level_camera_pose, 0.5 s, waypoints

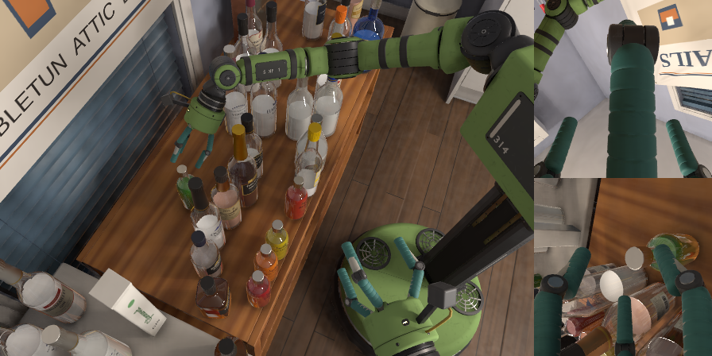R -201 856 549, -47 72 -52, -40 35 84, 63. L 139 582 210, -31 7 95, -95 6 -31, 102. Camera 1071, 0 87 50, 100 0 0
R450714387453572448460535584063 L535646302469507595405506469102

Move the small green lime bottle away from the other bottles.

R445725382453572448459535584056
